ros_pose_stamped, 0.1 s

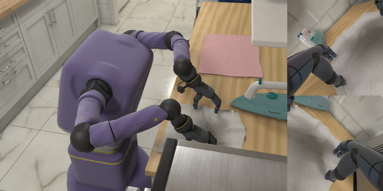R 600 -398 928, 1 1 -100, 100 2 1, 59, tips 17 4 106, 26 78 107, 7 78 107. L 596 -175 929, 1 1 -100, -100 0 -1, 67, tips 17 -1 106, 26 -84 107, 7 -84 107. Camera 656 -1144 1730, -25 76 -61, 96 27 -6
right_pose: {position: {x: 0.5997, y: -0.3978, z: 0.9285}, orientation: {x: 0.702, y: 0.712, z: 0.006, w: 0.003}}
right_gripper: {position: 0.0588}
right_thumb: {thumb_x: 0.0168, thumb_y: 0.0036, thumb_z: 0.1059}
right_index: {index_x: 0.0263, index_y: 0.0780, index_z: 0.1068}
right_middle: {middle_x: 0.0072, middle_y: 0.0780, middle_z: 0.1068}
left_pose: {position: {x: 0.5956, y: -0.1747, z: 0.9291}, orientation: {x: -0.707, y: 0.708, z: -0.001, w: 0.008}}
left_gripper: {position: 0.0675}
left_thumb: {thumb_x: 0.0166, thumb_y: -0.0009, thumb_z: 0.1059}
left_index: {index_x: 0.0263, index_y: -0.0840, index_z: 0.1066}
left_middle: {middle_x: 0.0072, middle_y: -0.0840, middle_z: 0.1066}

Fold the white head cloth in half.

right_pose: {position: {x: 0.5983, y: -0.3984, z: 0.9253}, orientation: {x: 0.700, y: 0.714, z: 0.006, w: 0.000}}
right_gripper: {position: 0.0596}
right_thumb: {thumb_x: 0.0168, thumb_y: 0.0056, thumb_z: 0.1059}
right_index: {index_x: 0.0263, index_y: 0.0761, index_z: 0.1067}
right_middle: {middle_x: 0.0072, middle_y: 0.0771, middle_z: 0.1067}
left_pose: {position: {x: 0.5940, y: -0.1715, z: 0.9253}, orientation: {x: -0.713, y: 0.701, z: -0.001, w: 0.008}}
left_gripper: {position: 0.0570}
left_thumb: {thumb_x: 0.0167, thumb_y: -0.0043, thumb_z: 0.1058}
left_index: {index_x: 0.0263, index_y: -0.0764, index_z: 0.1065}
left_middle: {middle_x: 0.0072, middle_y: -0.0764, middle_z: 0.1065}
